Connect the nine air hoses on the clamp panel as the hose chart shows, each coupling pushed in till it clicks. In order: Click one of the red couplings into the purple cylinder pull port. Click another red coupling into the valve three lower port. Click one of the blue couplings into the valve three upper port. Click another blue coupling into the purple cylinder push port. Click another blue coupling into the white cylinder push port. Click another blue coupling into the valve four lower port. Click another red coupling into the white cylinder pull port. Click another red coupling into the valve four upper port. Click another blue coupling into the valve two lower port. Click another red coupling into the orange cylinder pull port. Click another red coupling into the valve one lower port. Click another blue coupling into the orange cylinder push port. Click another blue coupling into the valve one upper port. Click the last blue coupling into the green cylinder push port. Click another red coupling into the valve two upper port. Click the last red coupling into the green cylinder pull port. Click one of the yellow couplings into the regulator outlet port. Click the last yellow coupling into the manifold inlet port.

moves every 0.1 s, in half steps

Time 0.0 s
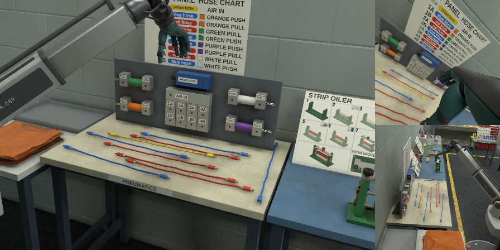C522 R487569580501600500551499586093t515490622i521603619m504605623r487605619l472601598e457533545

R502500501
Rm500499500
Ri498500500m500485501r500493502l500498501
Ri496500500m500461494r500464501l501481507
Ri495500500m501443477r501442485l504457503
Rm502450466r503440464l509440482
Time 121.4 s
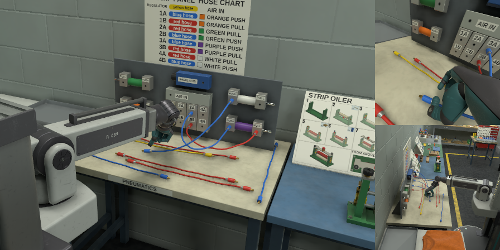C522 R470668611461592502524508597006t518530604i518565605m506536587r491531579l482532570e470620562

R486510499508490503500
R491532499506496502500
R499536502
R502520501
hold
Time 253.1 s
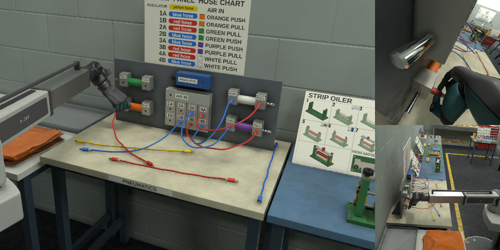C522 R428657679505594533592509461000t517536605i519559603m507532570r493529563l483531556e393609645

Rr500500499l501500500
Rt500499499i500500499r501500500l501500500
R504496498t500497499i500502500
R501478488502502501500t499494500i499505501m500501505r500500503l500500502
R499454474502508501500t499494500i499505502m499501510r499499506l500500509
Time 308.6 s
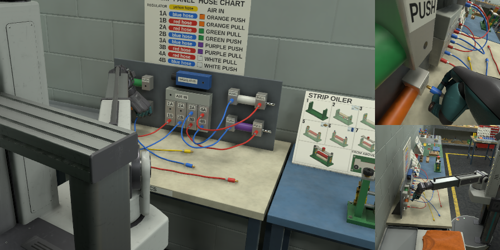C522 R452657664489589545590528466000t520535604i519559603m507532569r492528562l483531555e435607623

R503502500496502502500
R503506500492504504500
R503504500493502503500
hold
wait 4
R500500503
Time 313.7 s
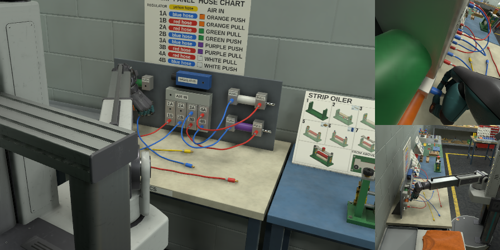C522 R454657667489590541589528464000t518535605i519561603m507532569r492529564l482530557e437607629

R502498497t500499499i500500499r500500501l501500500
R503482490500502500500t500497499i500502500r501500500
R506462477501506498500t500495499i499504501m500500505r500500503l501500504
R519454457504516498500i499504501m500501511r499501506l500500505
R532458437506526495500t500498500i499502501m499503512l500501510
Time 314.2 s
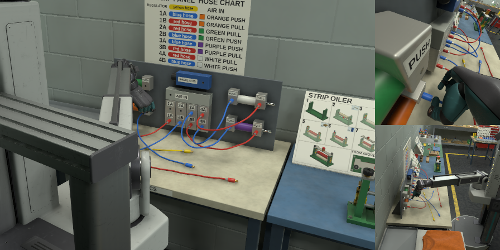C522 R456650661493590544586527457005t518529604i518565604m507533577r492529569l482530561e437602625

R550470420505528493500m499503510l500501506
R562484409503526495500t500501500i500500501m500501503r500501503
R570494405503520495500m500501503r500501503l500501502
R568496408502516497500m500501503r500501503l500501502
R558496421500512497500r500501503l500501502
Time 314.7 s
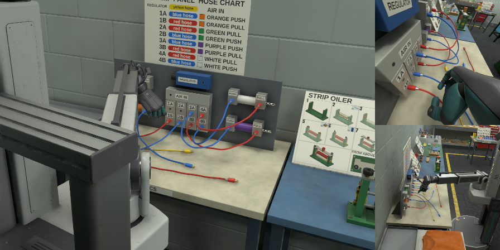C522 R472646638505588547578526443006t518530604i518565605m507535585r492531574l482532566e447599605

R547496438500508497500m500501502r500501503l500501502
R530498465r500500503l500501504
hold
hold
hold
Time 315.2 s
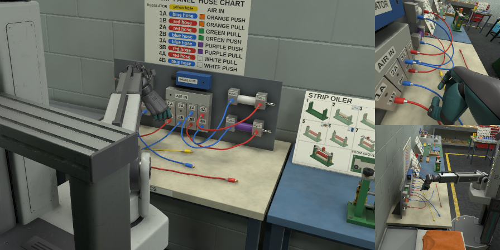C522 R477646632507588547577525441006t518530604i518565605m507536586r492531578l482533570e452599597

B500501500
B499504500
B498511500
B497520500
B496529500
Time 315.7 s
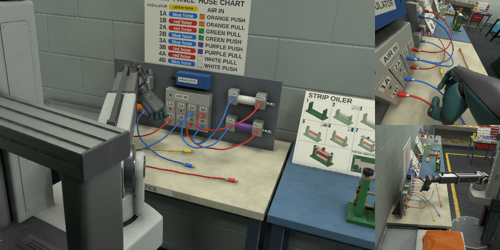C522 R472646634507588547577525441006t518530604i518565605m507536586r492531578l482533570e447599599

B494536500
B493543500
B493549500
B492553500
B491557500
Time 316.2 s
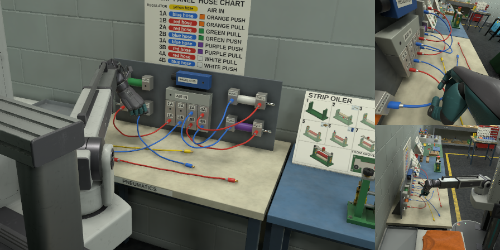C522 R449646644507588547577525441006t518530604i518565605m507536586r492531578l482533570e426599608

B491559500
B491560500
B491559500
B491557500
B491555500
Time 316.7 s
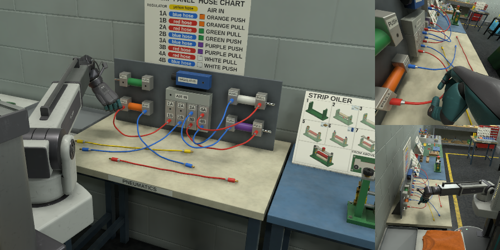C522 R420646656507588547577525441006t518530604i518565605m507536586r492531578l482533570e398599620

B492550500
B493545500
B494538500
R503500500 B495531500
B496523500
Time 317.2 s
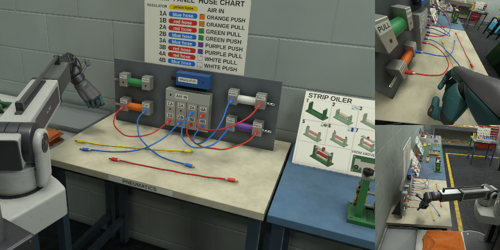C522 R401646663507588547577525441006t518530604i518565605m507536586r492531578l482533570e377599628

B498514500
hold
hold
hold
hold
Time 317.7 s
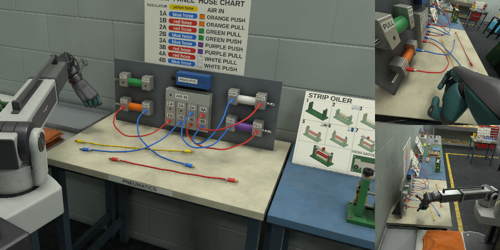C522 R399646664507588547577525441006t518530604i518565605m507536586r492531578l482533570e374599629

hold
hold
R505500496500502500500
R520500475498508499500
R542502449498516499500
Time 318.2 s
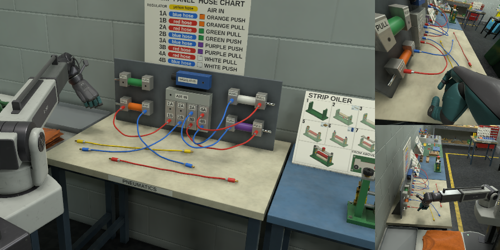C522 R402646661510588546575524438006t518530604i518565605m507536586r492531578l482533570e375599628

R563504425497524498500
R578508415497530498500
R585510411495532497500
R591510413495534497500
R595512415493534495500
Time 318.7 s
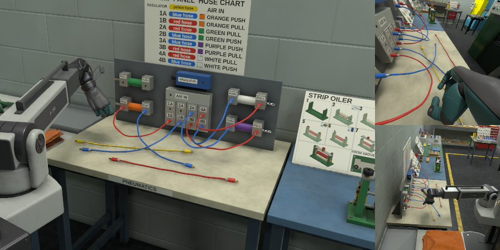C522 R423648639523589540556521420006t518530604i518565605m507536586r492531578l482533570e389602615

R598514418493534495500
R600514422492534497500
R601516424494534498500
R599516430494532498500
R598518432495530497500
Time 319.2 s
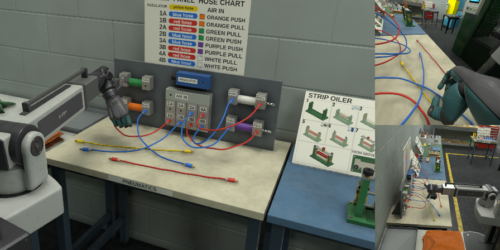C522 R448652619535590527531516406006t518530604i518565605m507536586r492531578l482533570e410606607

R597518436494530498500
R593518439494530498500
R588518445494528498500
R589520448494526498500
R589520451496526499500
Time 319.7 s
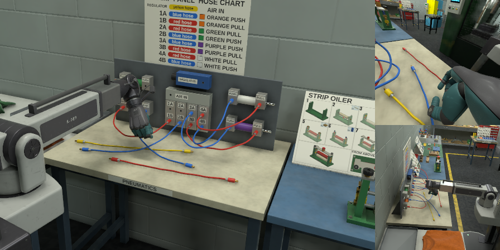C522 R472657603541590514507512401006t518530604i518565605m507536586r492531578l482533570e433610601

R585520453496524499500
R581522455496522499500
R581524455496522499500
R580526456496524499500
R578528460496522499500
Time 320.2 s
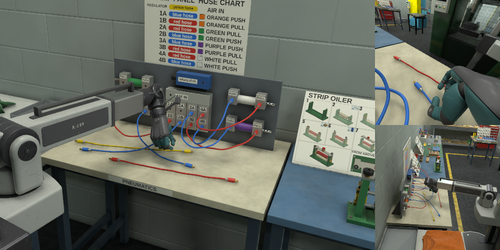C522 R493663591542591502486508401006t518530604i518565605m507536586r492531578l482533570e456616598

R576532463496520499500
R572538465496520499500
R556540473497516500500
R536536484497510500500
R519524491
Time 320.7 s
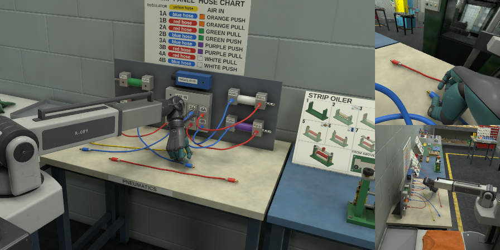C522 R507673584541591493473505404006t518530604i518565605m507536586r492531578l482533570e474625596

hold
hold
R499500502
hold
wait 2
R499502502
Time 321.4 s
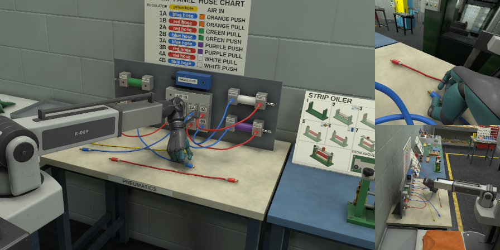C522 R507673584542591493473505404006t518530604i518565605m507536586r492531578l482533570e474626596

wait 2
R502500501
hold
R502506501
R500518500502500501500
R500526500
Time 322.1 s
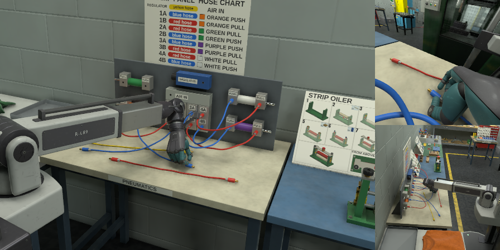C522 R507675584541591494473506404006t518530604i518565605m507536586r492531578l482533570e474627596

R500526500500500503500
R500520500
R500512500
R502510501
Ri499502502
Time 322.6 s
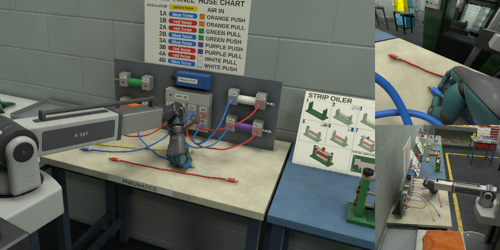C522 R507678583540591494473505404005t518530604i519564603m507536586r492531578l482533570e474630596

R500508503
hold
Ri498503503
Rt500502500i499500502
Rt500505500i500497501
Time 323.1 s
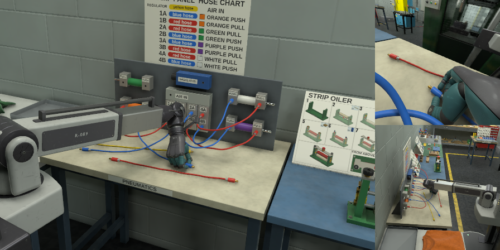C522 R507678583540591494473505404004t518531604i518563603m507536586r492531578l482533570e474630596

hold
Ri500497501
Rt500506497i501495498m500500499r500500498l501500500
Rt501517490i503485491m500498496r500499496l501499497
Rt503525482i505478482l501499496
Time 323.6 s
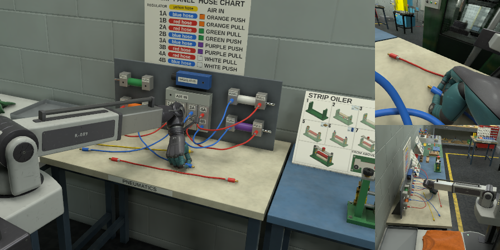C522 R507679584540591494473506404000t518535603i519560602m507536585r492531577l482532569e474631596

Rt503525483m500498496r500499496l502499496
Rt503526483i505477482m500498496r500499496l502500496
Rm500499496r500499496l501500496
Rm500499496r500499496l501499496
Rt503525481m500499496r500499496l500499496
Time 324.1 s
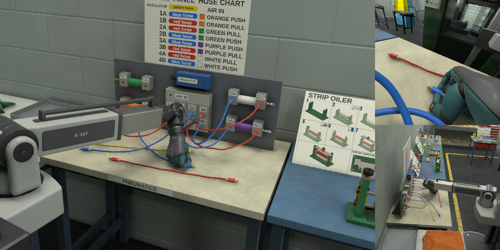C522 R507679584540591494473506404000t518537603i519559602m507533579r492529571l483531562e474630596

Rm500499496r500499496l500500496
R500500500m500499496r500499496
R497478500500496500500m500499496r500500496l500500498
R492456501503488500500
R477440505503474500500t504523483i505478482m500500497r500500497l501500499
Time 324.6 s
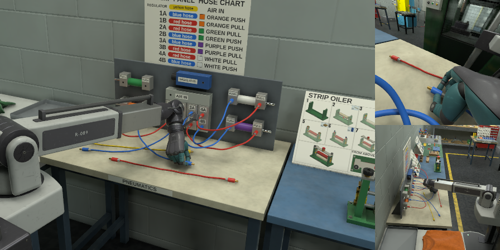C522 R506676584540591495475506403000t517537603i519559603m507532573r492528566l483531558e472626595

R464440513503460500500t503519486i504481486m500500497r500500496l501500498
R455450525503452500500t503515490i503485490m500500496r500500496l500500497
R455460539502448501500t502512492i502487492l500500499
R458466556502446501500t502511493i502488493m500500499
R461468573502448501500t502513492i502486491m500501501l501500502
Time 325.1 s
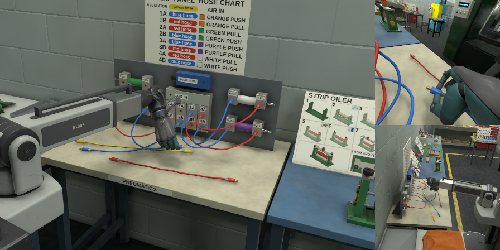C522 R495662593538591515518508402000t517537604i523560604m507532568r492528562l483531554e453615591

R463466587502450501500t503516489i500483488r499501500
R466468596500452500500t504519486i500481486
R471468600499450502500t505522484i504479483
R475470600500450503500t505524481i506478481r500500499
R479474595500448503500t505526480i506477480
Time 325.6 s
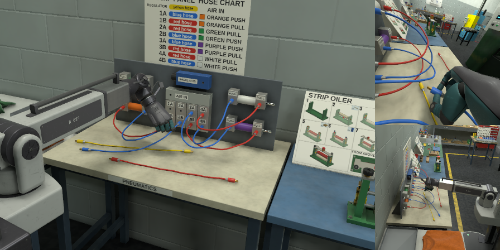C522 R486653617526592529559508420000t518536604i519559603m507532569r492529564l483531556e441608601

R481478589500448503500
R483480586500444503500l500500501
R486484581502446501500
R495490580502448501500
R502496580500456500500
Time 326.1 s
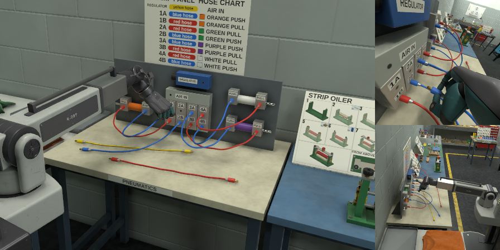C522 R480648640509593536589508456000t518537604i519559603m507532569r492529564l483531556e438603608

R510502569500470500500
R513506551502484501500
R510506527
Rl501500501
Rt504522484i505480485l501500500
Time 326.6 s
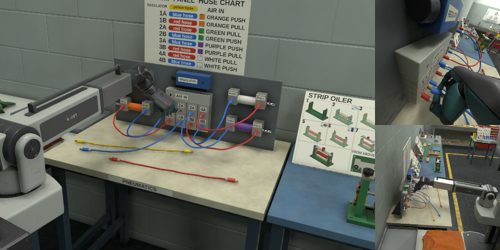C522 R482649651504593537595509469000t518537604i519559603m507532569r492529564l483531556e442604615

Rt503518488i504484489m500499498r500499497l501500499
R503500500t502514491i503487492
Rt502512492i503489493m500500499r500500499
R504500498m500501501l500500501
hold
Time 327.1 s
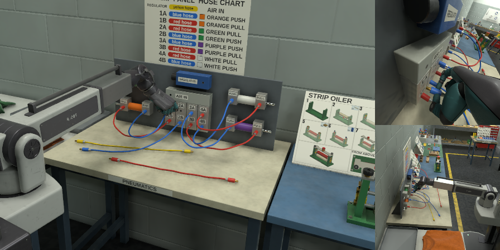C522 R482649651504593538595509469000t518536604i525559604m507532569r492528562l483531555e442604615

Ri497488492l501500502
hold
hold
Ri502489493
hold
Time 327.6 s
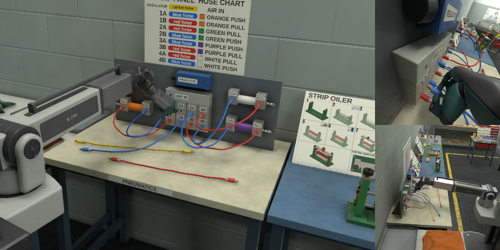C522 R482649651504593538595509469000t519536604i519559603m507532569r493528563l483531556e442604615

hold
hold
hold
hold
hold
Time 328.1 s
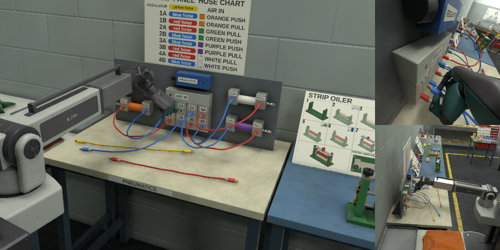C522 R482649651504593538595509469000t519536604i519559603m507532569r493528563l483531556e442604615

hold
hold
hold
hold
hold
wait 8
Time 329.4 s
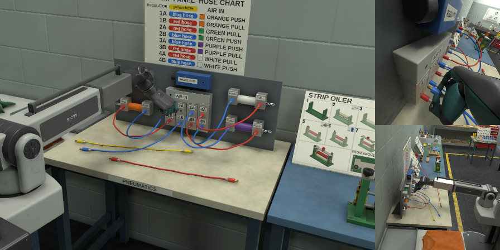C522 R482649651504593538595509469000t519536604i519559603m507532569r493528563l483531556e442604615

R502498504496498502500
R503498507493494503500
R501498508493494503500
R500498507496494502500
R501498506
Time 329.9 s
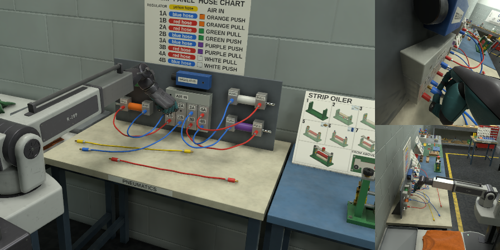C522 R482649652501594534596509472000t519536604i519559603m507532569r493528563l483531556e443603617

hold
hold
hold
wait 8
R502500501
hold
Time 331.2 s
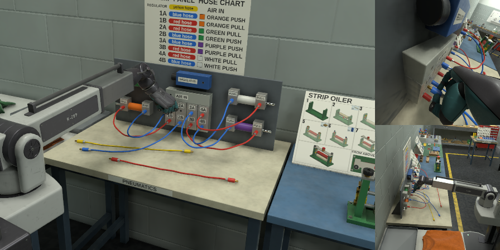C522 R482649653501594534596509473000t519536604i519559603m507532569r493528563l483531556e443603617

R503500502
R503500502
R502500504
R503500507
R504500508
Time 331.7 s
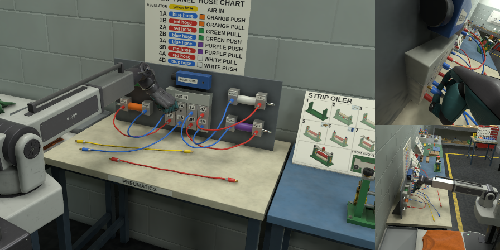C522 R482649654501594534596509473000t519536604i519559603m507532569r493528563l483531556e443603618

R504500508t501512494i502488493
R503500510t502513493i503487492r499501500
R504500512t503516491i502484489
R501500516t503519488i501482486
R502500514t504521486i505480485
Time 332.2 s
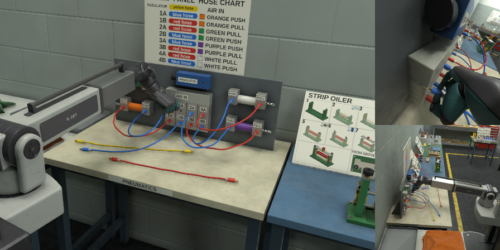C522 R483648655501594534596509472000t518536604i519559603m507532569r492529564l483531556e444603620

Rt504524483i505479483
Rt505526480i506477480
Rt505526481
hold
Ri506477481
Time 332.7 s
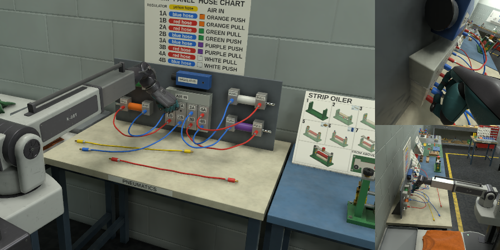C522 R483648655501594534596509472000t517537604i519559602m507532569r492529564l483531556e444603620

R502502514
R502502518
R500504520
R501504523t506525480
R501504523
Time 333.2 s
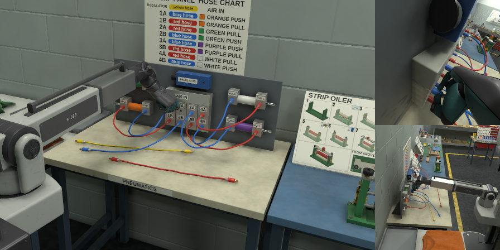C522 R483648657501594534596509472000t516537604i519559602m507532569r492529564l483531556e445603621

R499504522
R499502519
hold
R499502512
R498504506
R497504500
